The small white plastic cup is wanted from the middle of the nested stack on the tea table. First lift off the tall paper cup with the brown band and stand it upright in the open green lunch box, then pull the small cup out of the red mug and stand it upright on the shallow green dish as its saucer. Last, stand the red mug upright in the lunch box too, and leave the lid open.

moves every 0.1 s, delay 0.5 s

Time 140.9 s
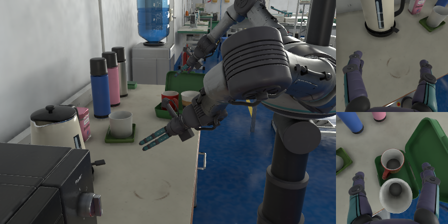C520 R516574570445575537556500583083t500450596i508550597m492549597e572504530 L493578417434561543555500584083t500550596i508451597m492451597e530519354

hold
hold
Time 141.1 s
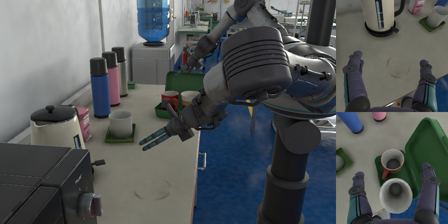C520 R516574570445575537556500583083t500450596i508550597m492549597e572504530 L493578417434561543555500584083t500550596i508451597m492451597e530519354

done
